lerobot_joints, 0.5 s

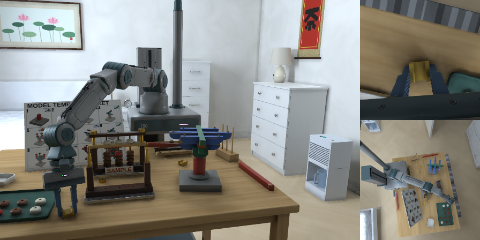R joints 30 78 -7 46 22 49 -62, 694 -353 777, 22 7 -97, 31 -95 1, 31. Torso joints 560. Base. Camera 1556 -215 1217, -95 22 -20, 23 97 1
{"j1.pos": 29.6, "j2.pos": 77.6, "j3.pos": -6.8, "j4.pos": 46.1, "j5.pos": 21.7, "j6.pos": 49.3, "j7.pos": -62.0, "grip.pos": 28, "t1.pos": 560.3, "forward.pos": 0.0, "left.pos": 0.0, "turn_left.pos": 0.0}

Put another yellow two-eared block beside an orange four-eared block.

{"j1.pos": 28.5, "j2.pos": 71.0, "j3.pos": -9.1, "j4.pos": 49.8, "j5.pos": 23.3, "j6.pos": 52.5, "j7.pos": -62.3, "grip.pos": 23, "t1.pos": 558.7, "forward.pos": 0.0, "left.pos": 0.0, "turn_left.pos": 0.0}
